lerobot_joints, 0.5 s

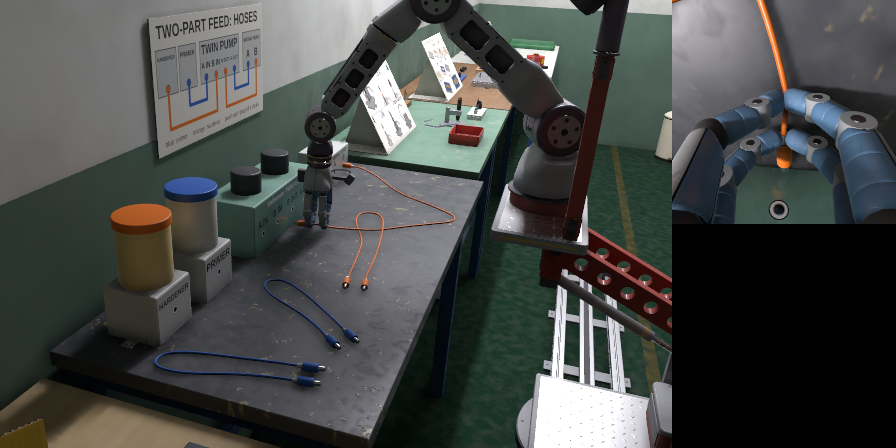R joints -21 44 103 0 33 -78, 797 199 24, 0 0 -100, -14 99 0, 0, tips 18 -5 147, 18 7 147, -18 8 146, -18 -9 146. Torso joints 430. Base. Camera 280 1584 654, 29 -87 -39, -94 -33 4
{"j1.pos": -20.6, "j2.pos": 43.7, "j3.pos": 103.2, "j4.pos": 0.5, "j5.pos": 33.1, "j6.pos": -77.9, "grip.pos": 0, "thumb_x.pos": 17.8, "thumb_y.pos": -5.2, "thumb_z.pos": 146.7, "index_x.pos": 18.4, "index_y.pos": 6.6, "index_z.pos": 146.8, "middle_x.pos": -18.4, "middle_y.pos": 8.5, "middle_z.pos": 146.3, "ring_x.pos": -18.4, "ring_y.pos": -9.2, "ring_z.pos": 146.1, "t1.pos": 430.0, "forward.pos": 0.0, "left.pos": 0.0, "turn_left.pos": 0.0}

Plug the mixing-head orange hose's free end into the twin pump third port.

{"j1.pos": -20.8, "j2.pos": 42.9, "j3.pos": 103.8, "j4.pos": 0.5, "j5.pos": 33.1, "j6.pos": -76.5, "grip.pos": 0, "thumb_x.pos": 18.7, "thumb_y.pos": 6.8, "thumb_z.pos": 140.7, "index_x.pos": 18.4, "index_y.pos": -11.8, "index_z.pos": 137.4, "middle_x.pos": -18.4, "middle_y.pos": -9.4, "middle_z.pos": 137.9, "ring_x.pos": -18.4, "ring_y.pos": 8.0, "ring_z.pos": 137.9, "t1.pos": 430.0, "forward.pos": 0.0, "left.pos": 0.1, "turn_left.pos": 0.0}
